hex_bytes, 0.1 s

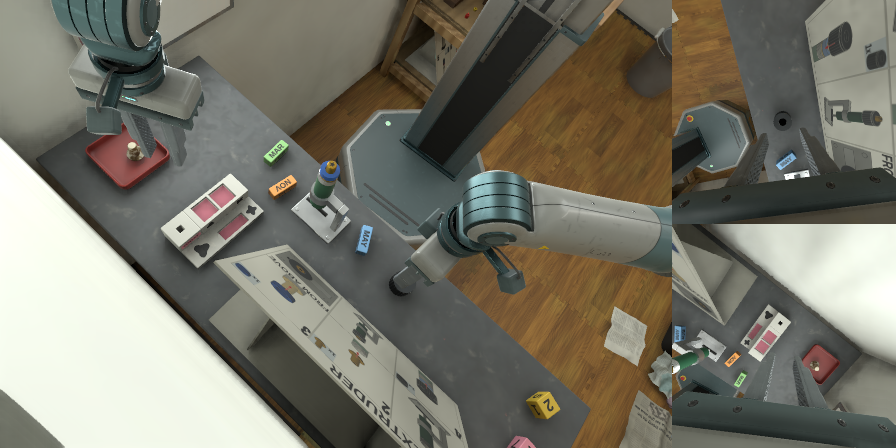R -149 565 319, 0 100 0, -97 0 23, 34. L 257 657 190, 0 100 0, -71 0 -70, 58. Camera 1543, 17 92 36, 98 -18 0

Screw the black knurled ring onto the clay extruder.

800800800800800800BCD81F8018A78008008008C2
